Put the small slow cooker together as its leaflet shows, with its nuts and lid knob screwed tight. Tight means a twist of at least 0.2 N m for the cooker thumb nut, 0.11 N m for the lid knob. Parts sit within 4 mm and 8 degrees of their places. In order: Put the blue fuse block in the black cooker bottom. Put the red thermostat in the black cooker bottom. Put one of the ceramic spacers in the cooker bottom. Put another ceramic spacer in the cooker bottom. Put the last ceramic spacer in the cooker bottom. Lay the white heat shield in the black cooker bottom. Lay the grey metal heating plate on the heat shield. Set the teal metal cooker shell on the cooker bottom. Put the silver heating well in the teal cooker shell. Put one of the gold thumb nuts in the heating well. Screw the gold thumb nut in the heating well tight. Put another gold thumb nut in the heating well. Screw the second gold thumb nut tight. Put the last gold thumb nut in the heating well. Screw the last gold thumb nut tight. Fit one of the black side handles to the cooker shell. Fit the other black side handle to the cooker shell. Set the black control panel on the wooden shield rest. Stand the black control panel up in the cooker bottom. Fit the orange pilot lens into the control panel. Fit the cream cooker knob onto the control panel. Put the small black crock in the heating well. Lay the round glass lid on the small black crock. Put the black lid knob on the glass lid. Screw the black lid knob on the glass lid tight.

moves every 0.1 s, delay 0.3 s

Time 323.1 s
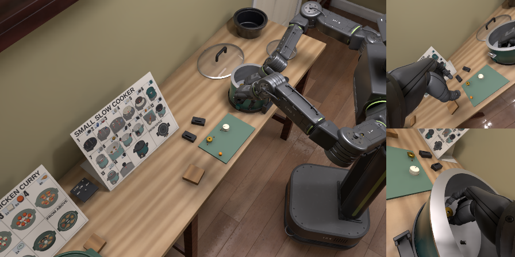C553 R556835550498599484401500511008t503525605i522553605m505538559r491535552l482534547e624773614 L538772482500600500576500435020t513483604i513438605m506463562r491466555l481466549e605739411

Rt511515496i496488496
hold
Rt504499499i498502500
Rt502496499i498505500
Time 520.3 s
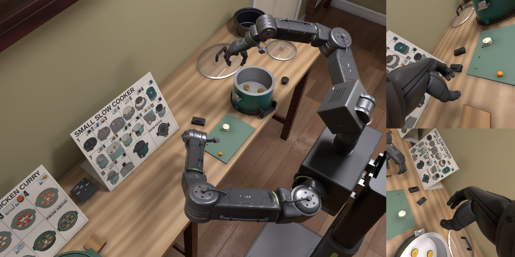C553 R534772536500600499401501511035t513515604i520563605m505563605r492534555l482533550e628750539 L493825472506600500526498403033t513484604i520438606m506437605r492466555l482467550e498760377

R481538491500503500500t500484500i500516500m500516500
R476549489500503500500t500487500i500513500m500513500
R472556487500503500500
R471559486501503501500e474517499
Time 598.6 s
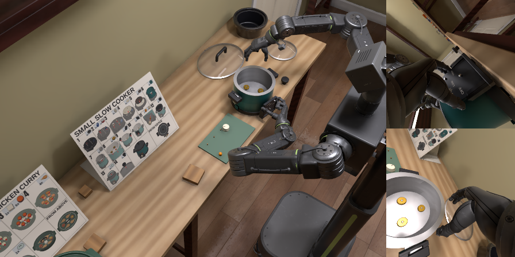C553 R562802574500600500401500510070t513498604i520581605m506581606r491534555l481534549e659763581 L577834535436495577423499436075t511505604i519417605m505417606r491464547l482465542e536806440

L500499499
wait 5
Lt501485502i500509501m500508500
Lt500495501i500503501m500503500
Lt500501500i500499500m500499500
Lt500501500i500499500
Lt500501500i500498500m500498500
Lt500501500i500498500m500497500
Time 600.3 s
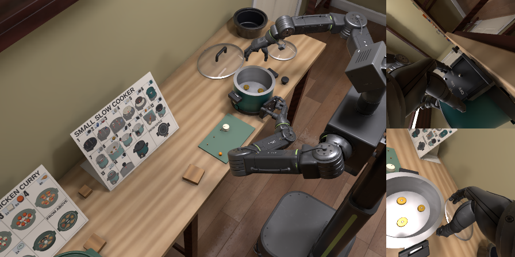C553 R562802574500600500401500510070t513498604i520581605m506581606r491534555l481534549e659763581 L577834535436495577423498436080t511509604i519414605m505413606r491464547l482465542e536806440

L501486499500500499500i500497499
L503475499499499497500
L506470499495498492500i500496499
L509474498490496487500i500498499
L506479496487495483500i500499500e495482508
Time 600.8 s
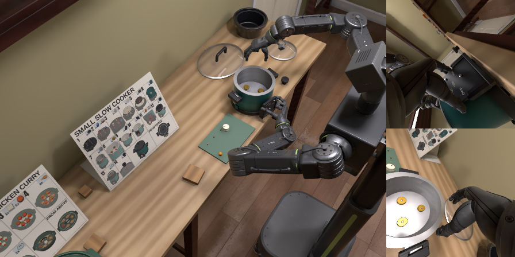C553 R562802574500600500401500510070t513498604i520581605m506581606r491534555l481534549e659763581 L577832535436496577423499436080t511510603i519414605m505413606r491464547l482465542e535805440

L502483492486495481500t501500500m500499500r500502502l500500501e493480504
L494483488486495480500i501500500r500502505l500502504
L489482486486494480500i501500500r500502505l500501503
L484481484485494480500m500499499r500500503l501501505
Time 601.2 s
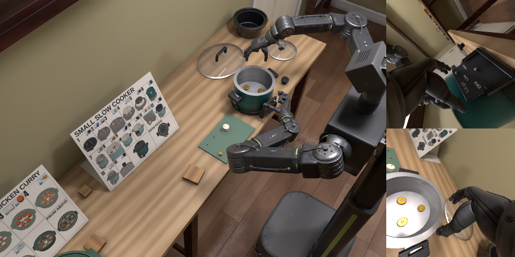C553 R562802574500600500401500510070t513498604i520581605m506581606r491534555l481534549e659763581 L579825534433512573426503433080t511509603i519412605m505413606r491464547l482465542e533800442

L481480483485494480500r500500502
L478479482485494480500r500500502l501501503
L475479480485494480500l500500501
L472479478485494480500r500500502l500500501e487457467
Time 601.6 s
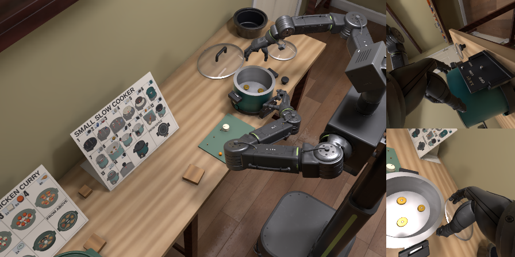C553 R561802574500600500401500510070t513498604i520581605m506581606r491534555l481534549e659763581 L576820530435538565432507427080t512509603i520412605m505412605r491466552l482467547e529791439

L470479476485494480500l500500501
L467481474485494479500
L464483472485493479500r500500501
L461486469486493479500
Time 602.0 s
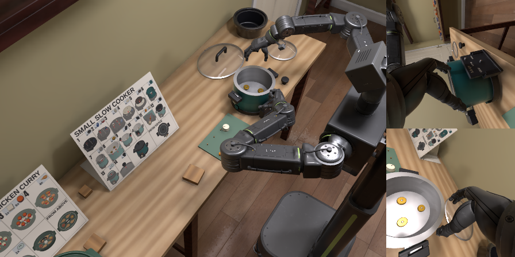C553 R561802574500600500401500510070t513498604i520581605m506581606r491534555l481534549e659763581 L568815524442561553438509422080t512509603i520412605m505411605r492466554l482467549e525779429

L459488467486493479500
L457493464486494479500
L454498460486494480500
L452505457486494480500
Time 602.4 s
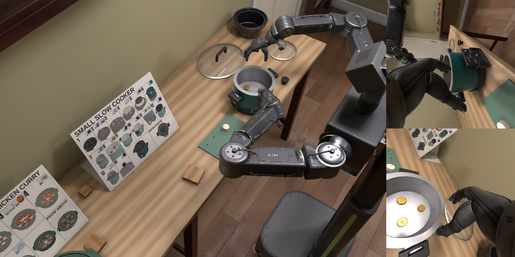C553 R561802574500600500400500510070t513498604i520581605m506581606r491534555l481534549e659763581 L557811515454581538446509416080t512509603i520412605m505411605r492466555l482467550e525768414

L451512455486494481500
L451520453487495482500
L452527452487495483500e510510468
L455534453489496485500
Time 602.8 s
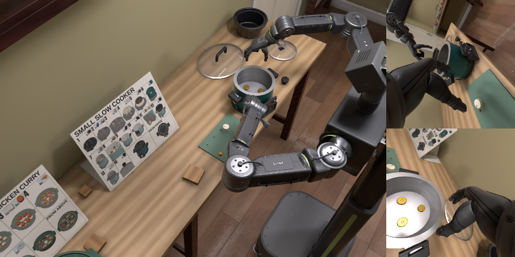C553 R561802574500600500400500510070t513498604i520581605m506581606r491534555l481534549e659763581 L543811502472593522453507412080t512509603i520412605m505411605r492466555l482467550e527765398

L459540454490496487500
L463545456492497489500
L466547459493497491500
L474543468494498493500
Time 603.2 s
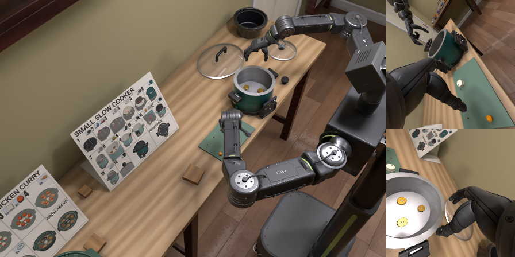C553 R561802574500600500401500510070t513498604i520581605m506581606r491534555l481534549e659763581 L528820487489599509459503409080t512509603i520412605m505411605r492466555l482467550e531769389

L483536478
L491524487
hold
hold
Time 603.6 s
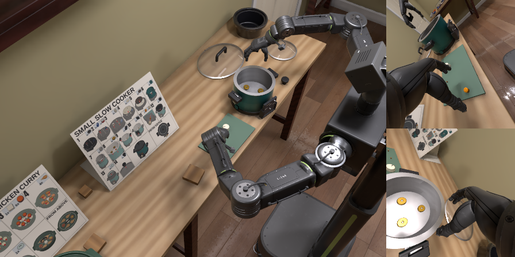C553 R561802574500600500401500510070t513498604i520581605m506581606r491534555l481534549e659763581 L518834474499600502461501408080t512509603i520412605m505411605r492466555l482467550e532774385

hold
hold
hold
hold
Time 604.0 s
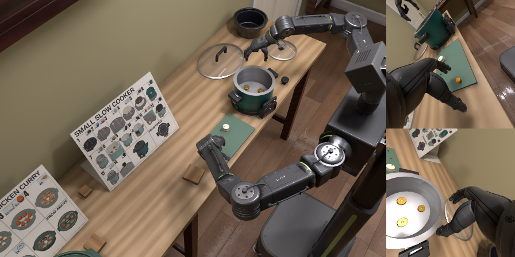C553 R561802574500600500401500510070t513498604i520581605m506581606r491534555l481534549e659763581 L516839472500600500462500408080t512509603i520412605m505411605r492466555l482467550e532775385

L502499501
hold
L502499501
hold
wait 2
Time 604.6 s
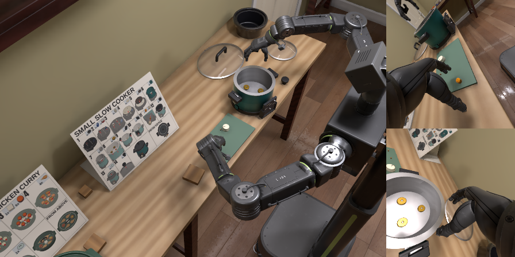C553 R561802574500600500401500510070t513498604i520581605m506581606r491534555l481534549e659763581 L517838472500600500462500408080t512509603i520412605m505411605r492466555l482467550e532775385

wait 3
L502500501t500491501i500507501m500506500
L502501502t500485501i500513501m500512500
L503502503t500486500i500513500m500513500
L504503504t500489500i500510500m500512500
L505504505500499500500t500489500i500510500m500512500
L505504505t500486500i500512500m500512500
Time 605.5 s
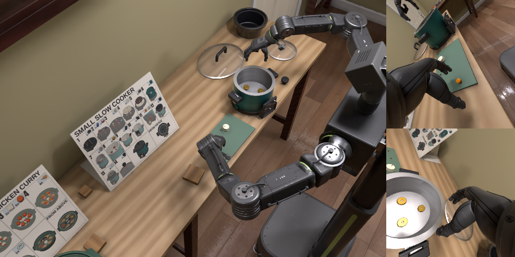C553 R561802574500600500401500510070t513498604i520581605m506581606r491534555l481534549e659763581 L517839473500600500462500408065t512499605i520422606m505420605r492466555l482467550e532775386

L505505505t500488500i500511500m500512500
L505506505t500496500i500505500m500507500
L505507504t500497500i500505500m500505500
L504507504i500503500m500501500
